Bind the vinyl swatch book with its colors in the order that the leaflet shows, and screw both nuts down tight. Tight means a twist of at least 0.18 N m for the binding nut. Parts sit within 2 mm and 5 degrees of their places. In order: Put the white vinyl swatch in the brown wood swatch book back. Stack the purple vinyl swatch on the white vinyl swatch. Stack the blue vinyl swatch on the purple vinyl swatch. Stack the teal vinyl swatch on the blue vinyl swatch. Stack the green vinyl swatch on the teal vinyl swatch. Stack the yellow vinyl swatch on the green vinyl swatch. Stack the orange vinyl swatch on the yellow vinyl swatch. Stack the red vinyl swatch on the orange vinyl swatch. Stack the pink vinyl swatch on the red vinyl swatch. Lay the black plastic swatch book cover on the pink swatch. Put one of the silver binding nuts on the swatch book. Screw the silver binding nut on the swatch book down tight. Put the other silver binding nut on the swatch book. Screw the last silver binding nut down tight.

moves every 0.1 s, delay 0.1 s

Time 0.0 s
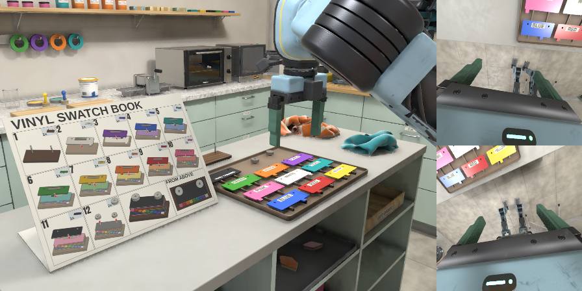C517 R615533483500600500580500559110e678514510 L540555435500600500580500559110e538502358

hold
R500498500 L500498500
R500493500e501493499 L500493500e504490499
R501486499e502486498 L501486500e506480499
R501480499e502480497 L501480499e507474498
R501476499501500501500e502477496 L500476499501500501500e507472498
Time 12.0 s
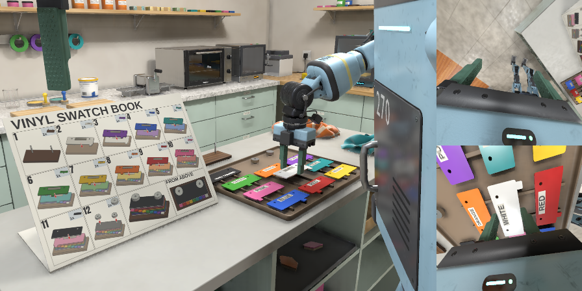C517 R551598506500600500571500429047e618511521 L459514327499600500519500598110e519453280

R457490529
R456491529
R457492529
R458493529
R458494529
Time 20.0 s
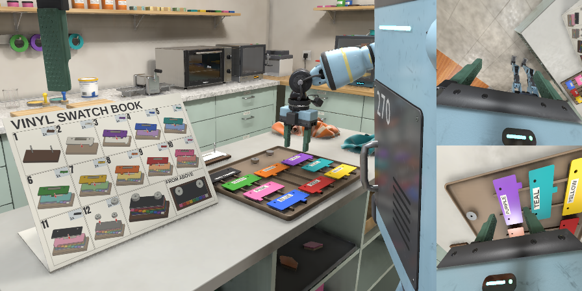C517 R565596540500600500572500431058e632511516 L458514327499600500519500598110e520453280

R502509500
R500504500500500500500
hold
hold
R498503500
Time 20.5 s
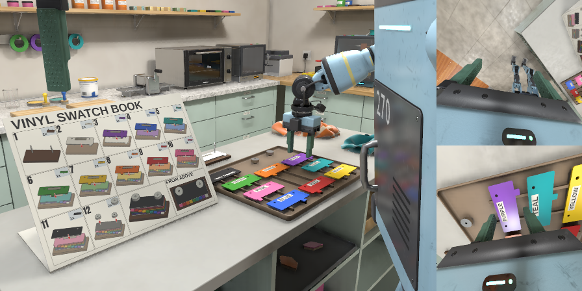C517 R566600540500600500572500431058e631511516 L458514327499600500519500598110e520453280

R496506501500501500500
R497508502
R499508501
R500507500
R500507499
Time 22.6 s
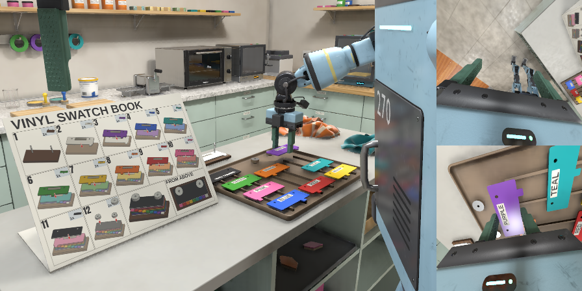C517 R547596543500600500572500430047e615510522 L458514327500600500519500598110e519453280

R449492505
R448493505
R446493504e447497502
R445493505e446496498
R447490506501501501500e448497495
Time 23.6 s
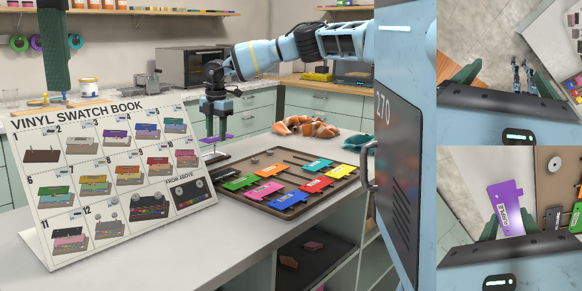C517 R495588549500600500570500429047e563511518 L458514327499600500519500598110e519453280

R490510500
R498509500
hold
R500501500
hold
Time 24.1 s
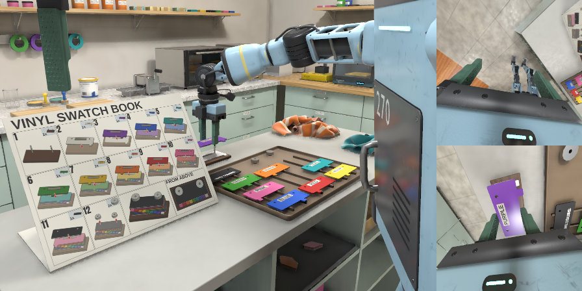C517 R493592549500600500570500429047e559513516 L458514327499600500519500598110e519453280

hold
hold
hold
R499501499500501500500
R498503498
R498504498
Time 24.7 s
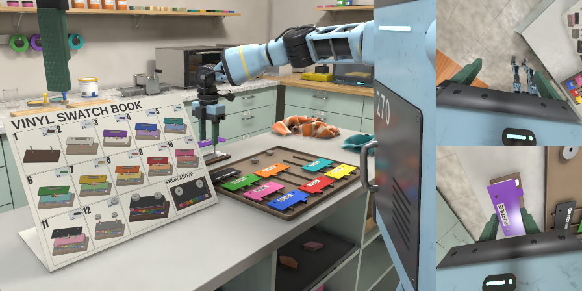C517 R492592549500600500570500428047e558513516 L458514327499600500519500598110e519453280

R499504499
R499504500
R500503500
R500501500
hold
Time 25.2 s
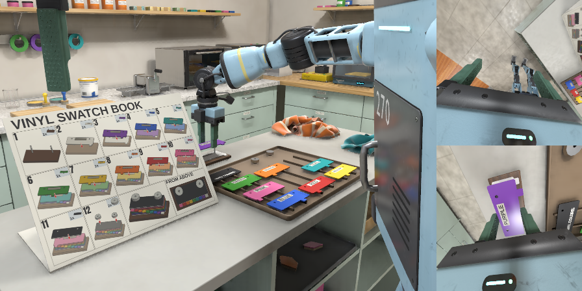C517 R492594548500600500570500428047e558514516 L458514327500600500519500598110e519453280

hold
R500502501
R500504502
R500505501
R500505500
R500507500
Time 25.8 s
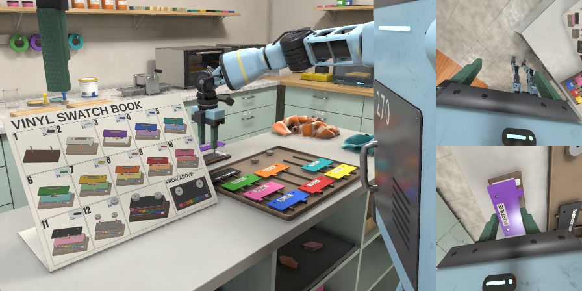C517 R492596549500600500570500428047e557515515 L458514327500600500519500598110e519453280

R500508501
R500509501
R499509500
R499512500
R499515500
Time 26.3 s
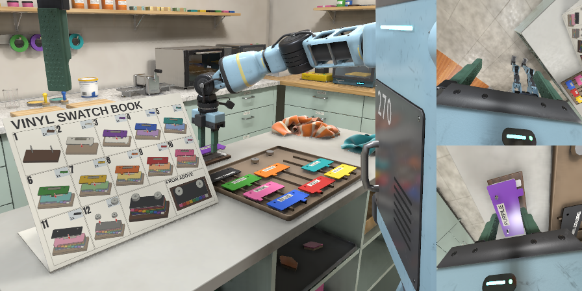C517 R492599549499600501570501428047e555517514 L459514327499600500519500598110e519453280

R500516500
R500510501
R501503499
R501503499
hold
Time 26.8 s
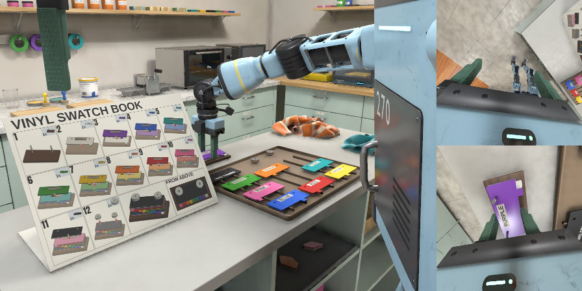C517 R492604549500600500570501428047e554520513 L459514327499600500519500598110e519453280

hold
R500502501500500500514
R500502501500500500511
hold
hold
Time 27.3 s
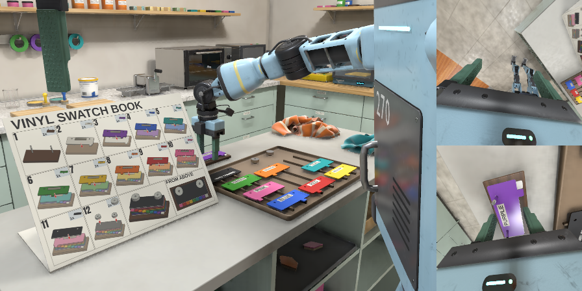C517 R492604549500600500570500428058e554520513 L458514327500600500519500598110e519453280

hold
hold
R500494500
R500483500
R503474495
R507470487
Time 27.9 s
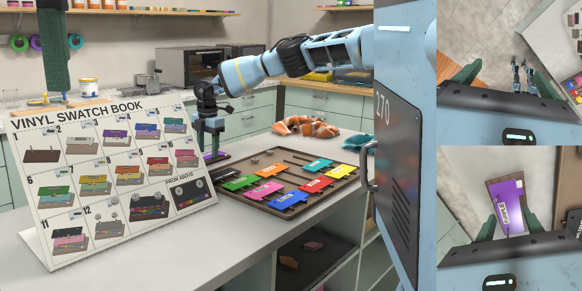C517 R492599549500600500570500428058e557516515 L458514327500600500519500598110e519453280

R515477476e529477515
R522490465
R527499459
R529502458
R529502457
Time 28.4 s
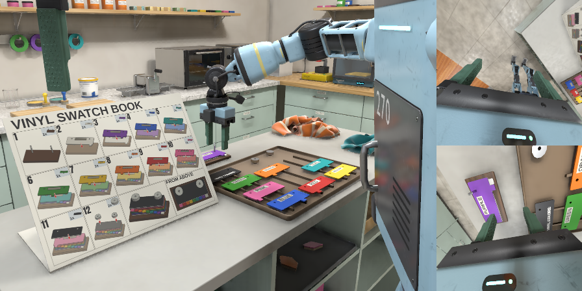C517 R503592532500600501570501428058e576508523 L458514327500600500519500598110e519453280

R528501456
R528500456
R527501457
R527502457
R528503456
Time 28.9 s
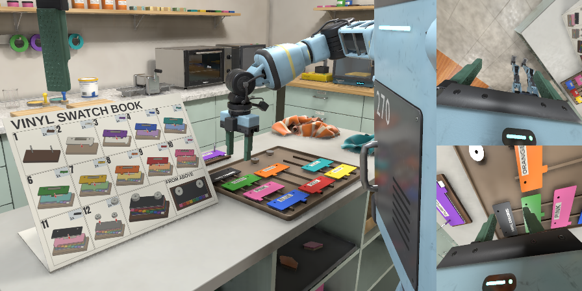C517 R518592508499600501570501428058e589509525 L458514327500600500519500598110e519453280

R528504455
R528503456
R528502457
R528502458
R527503459
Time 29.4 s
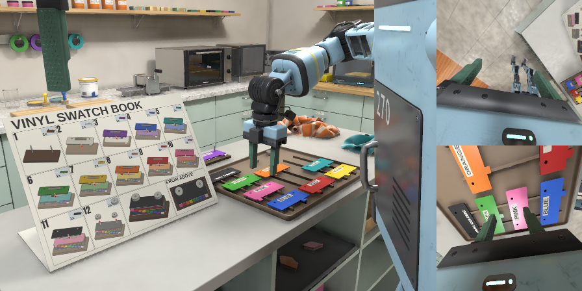C517 R534593484499600501570501428058e593511525 L458514327500600500519500598110e519453280

R524503463e490500500
R519504470
R514508477
R510512484
R504513493
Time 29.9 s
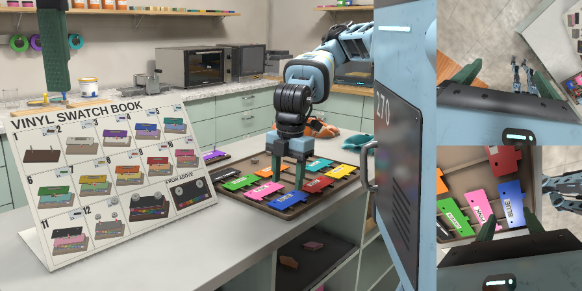C517 R544597467500600500570501428058e586512524 L458514327500600500519500598110e519453280

R501510498
hold
R500501500
hold
hold
R498505501
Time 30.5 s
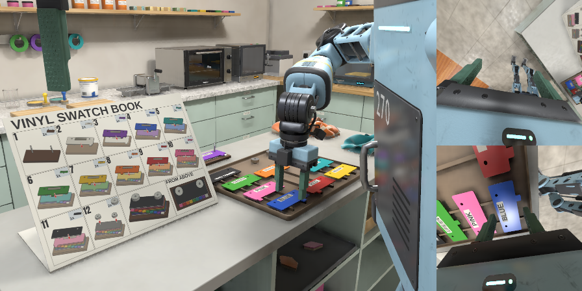C517 R545600466500600500570500428058e585513524 L458514327499600500519500598110e519453280

R497509502500501500500
R498510501
R499509500e499506499
hold
hold
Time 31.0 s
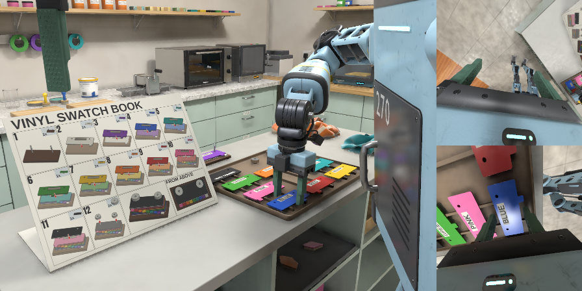C517 R544604466500600500569500428058e583515523 L458514327499600500519500598110e520453280

R500501500
hold
R500500500500500500460
R500499500500500500460
R500499500500500500460
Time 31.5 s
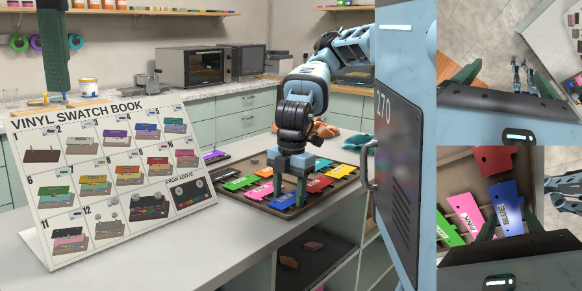C517 R544604466500600500569500428048e583515524 L458514327500600500519500598110e520453280

R500500500500500500490
R500500500500500500490
R500500500500500500490
R500498500
R498489503
R494481508
R487483520
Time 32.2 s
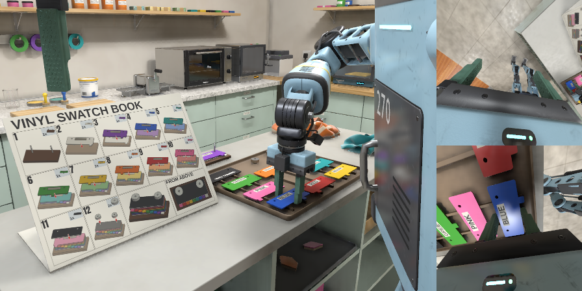C517 R543601467500600500569500428047e586514524 L458514327500600500519500598110e520453280

R480489532
R475492540
R472493545
R471495546
R470495544
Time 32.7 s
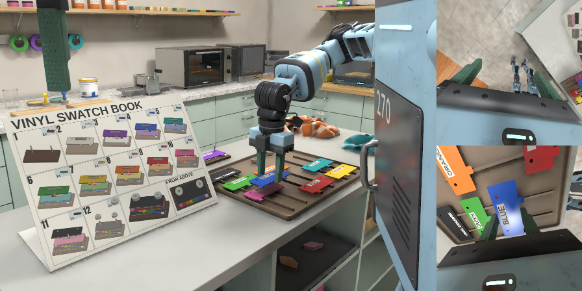C517 R531595487500600500569500428047e592511525 L458514327500600500519500598110e520453280

R470495545
R471495546501499500500
R473494545
R473494543e483496499
R473494545e480495498
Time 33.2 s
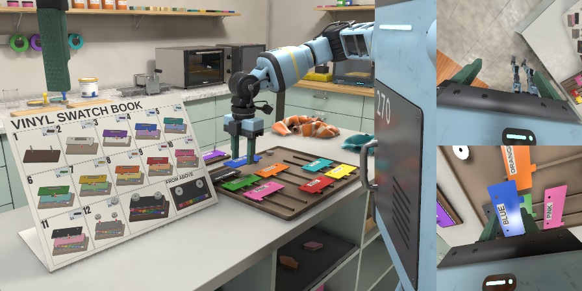C517 R515593512500600500570500428047e585510524 L458514327499600500519500598110e519453280

R472494547
R472494547
R474497546
R475498541
R476499535
